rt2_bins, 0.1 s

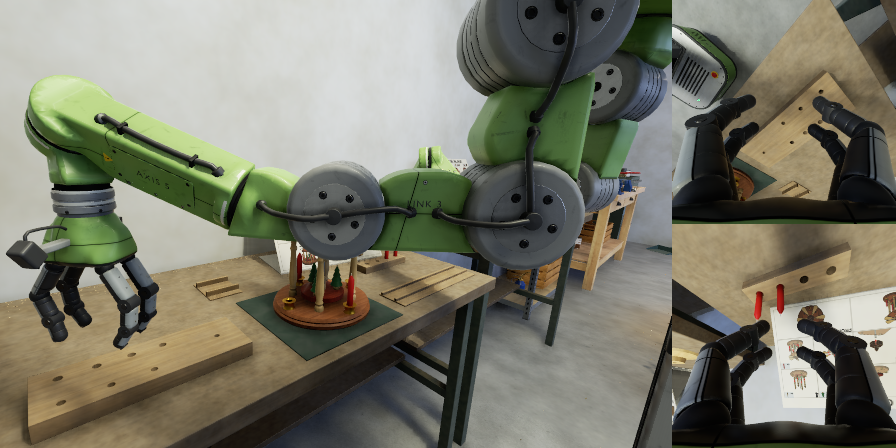R 604 -338 930, 55 -20 -81, 35 94 0, 30, tips 18 -23 146, 18 23 147, -18 23 147, -18 -23 147. L 427 504 923, 0 -1 -100, 74 67 0, 63, tips 19 39 146, 18 -39 147, -18 -39 147, -18 38 146. Base. Camera -57 556 1160, 71 -67 -22, -68 -73 5

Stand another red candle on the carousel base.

0 129 128 127 128 128 128 195 128 128 128 128 128 128 128 128 128 128 128 128 129 128 127 128 128 128 129 128 128 128 128 128 128 128 128 128 128 128 128 129 128 128
